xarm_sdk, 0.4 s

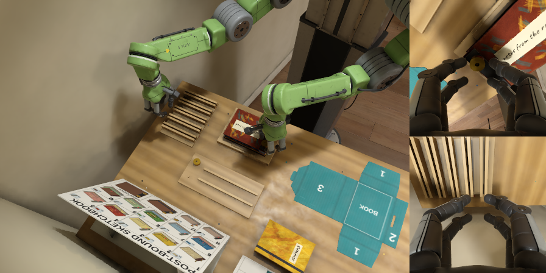R 499 -298 122, 0 0 -100, 98 21 0, 20, tips 19 -18 146, 18 18 147, -18 18 146, -18 -18 146. L 356 48 69, 0 0 -100, -56 -83 0, 34, tips 19 25 147, 18 -25 146, -18 -24 146, -18 25 146. Base. Camera 779 252 1014, -28 -36 -89, -66 75 -9
right.set_servo_cartesian([499.1, -298.3, 122.2, 179.8, -0.2, 102.3])
right.set_gripper_position(131)
right.move_thumb(18.6, -17.6, 146.3)
right.move_index(18.4, 17.9, 146.8)
right.move_middle(-18.4, 18.1, 146.2)
right.move_ring(-18.4, -17.8, 146.5)
left.set_servo_cartesian([355.6, 48.1, 68.8, 179.9, 0.1, -33.8])
left.set_gripper_position(232)
left.move_thumb(18.7, 25.0, 146.8)
left.move_index(18.4, -25.4, 146.4)
left.move_middle(-18.4, -24.4, 146.2)
left.move_ring(-18.4, 24.9, 146.4)
base.move(0.0, 0.0, 0.0)

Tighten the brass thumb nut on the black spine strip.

right.set_servo_cartesian([499.1, -298.3, 122.1, 179.8, -0.2, 102.3])
right.move_thumb(18.6, -17.7, 146.3)
right.move_index(18.4, 17.8, 146.9)
right.move_middle(-18.4, 18.8, 145.8)
right.move_ring(-18.4, -18.1, 146.6)
left.set_servo_cartesian([354.1, 31.7, 69.2, 180.0, 0.1, 21.0])
left.set_gripper_position(231)
left.move_thumb(18.7, 25.1, 146.8)
left.move_index(18.4, -25.8, 146.2)
left.move_ring(-18.4, 24.4, 146.5)
base.move(0.1, 0.0, 0.0)
